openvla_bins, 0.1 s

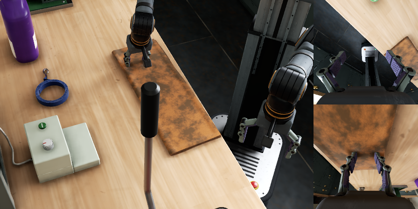R -73 -157 1563, -13 40 91, -95 21 -23, 51. L 273 108 1110, -3 66 75, -92 -31 23, 106. Camera 1103, 3 -66 -75

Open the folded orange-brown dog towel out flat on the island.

131 122 119 131 128 128 114 128 128 128 128 128 128 255
